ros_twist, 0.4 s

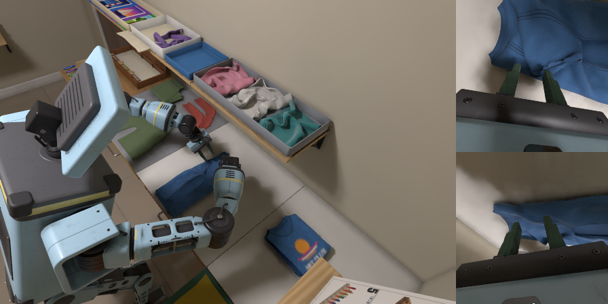R 633 -103 825, 26 37 -89, -96 0 -29, 40. L 634 40 823, 27 -37 -89, -96 0 -29, 40. Base. Camera 136 -658 1831, 44 49 -75, 77 -64 3

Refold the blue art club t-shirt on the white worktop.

right_twist: {linear: {x: 0.000, y: 0.000, z: 0.000}, angular: {x: 0.00, y: 0.00, z: 0.00}}
right_gripper: {position: 0.040}
left_twist: {linear: {x: 0.000, y: 0.000, z: 0.000}, angular: {x: 0.00, y: 0.00, z: 0.00}}
left_gripper: {position: 0.040}
cmd_vel: {linear: {x: 0.173, y: 0.000}, angular: {z: 0.003}}
